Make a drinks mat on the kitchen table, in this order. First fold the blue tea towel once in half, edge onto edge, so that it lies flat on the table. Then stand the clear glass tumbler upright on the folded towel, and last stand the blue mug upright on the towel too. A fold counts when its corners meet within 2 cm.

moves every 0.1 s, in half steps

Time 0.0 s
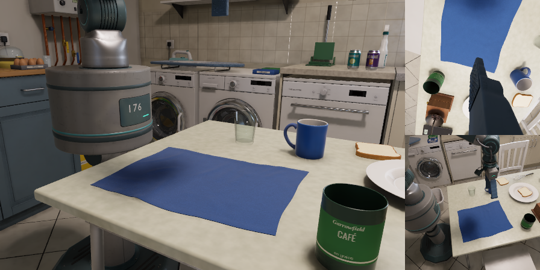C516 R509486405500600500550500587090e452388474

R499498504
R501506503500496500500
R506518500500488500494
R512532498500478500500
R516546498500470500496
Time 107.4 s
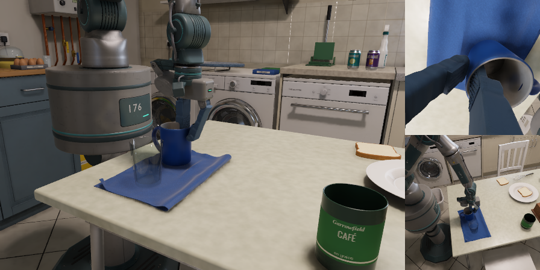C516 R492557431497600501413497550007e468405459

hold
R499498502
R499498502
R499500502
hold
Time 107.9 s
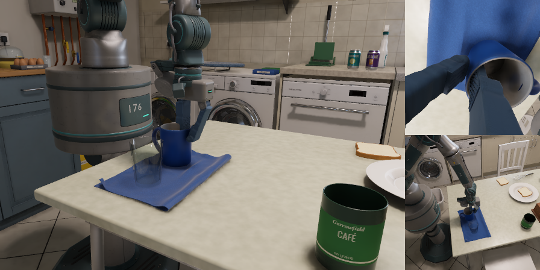C516 R492558430498600501413497550007e468406458

R499498504
R499498504
hold
hold
R499498502
hold
hold
R499496502
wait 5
R499498504
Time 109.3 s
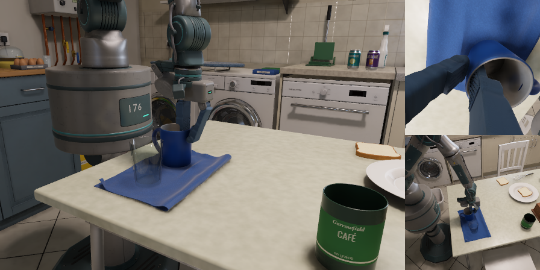C516 R492558431497600501413497550007e468406458

R499500504500500500521
hold
hold
hold
hold
R497496503
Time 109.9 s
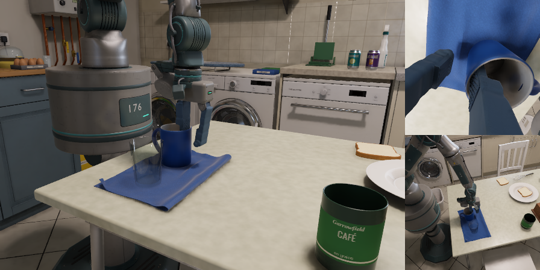C516 R492559431497600501413497550028e469406458

R494492504
R493486506
R493480506
R496468505
R497458501
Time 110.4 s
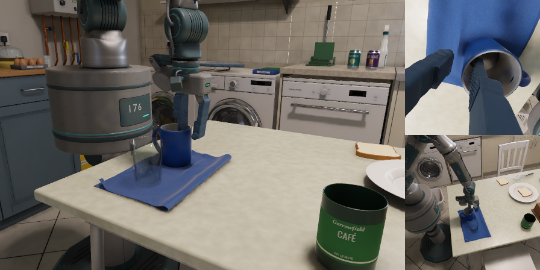C516 R490553431498600501413497550028e466403460

R497450501
R499444502500500500507
R499434502
R500426504500500500532
R499418504
